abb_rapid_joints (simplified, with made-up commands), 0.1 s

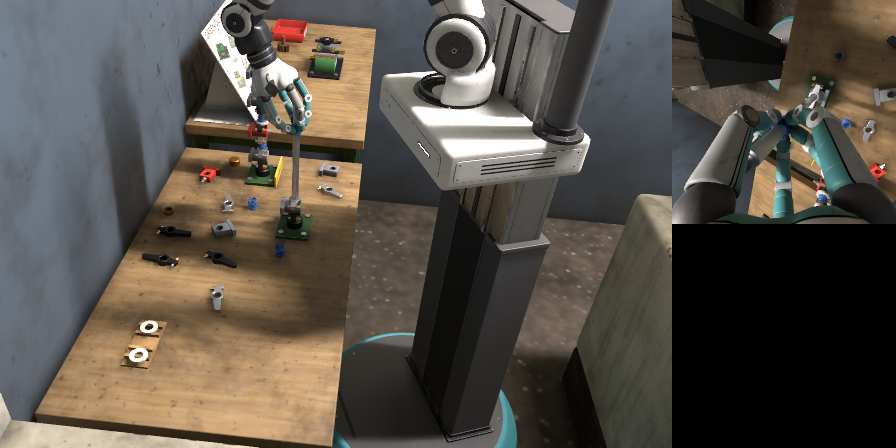R joints 35 27 122 -4 58 31, 321 -199 286, -40 21 -89, 37 -85 -37, 18, tips 0 -19 148, 16 -6 147, 9 13 145, -11 13 147, -19 -7 147. Torso joints 852. Base. Camera 618 1004 937, -26 -76 -60, -96 28 6
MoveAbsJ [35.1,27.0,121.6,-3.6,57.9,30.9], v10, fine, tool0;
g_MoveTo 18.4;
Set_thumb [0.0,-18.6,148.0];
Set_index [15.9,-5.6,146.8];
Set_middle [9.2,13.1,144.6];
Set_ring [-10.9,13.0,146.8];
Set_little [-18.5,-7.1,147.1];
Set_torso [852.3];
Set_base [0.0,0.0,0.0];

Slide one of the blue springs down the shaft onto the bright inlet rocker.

MoveAbsJ [34.5,34.3,115.6,-4.4,64.6,32.1], v300, fine, tool0;
g_MoveTo 4.7;
Set_thumb [0.0,-11.0,144.3];
Set_index [9.9,-2.5,143.7];
Set_middle [6.7,10.1,144.1];
Set_ring [-6.6,7.9,143.8];
Set_little [-11.1,-2.8,142.9];
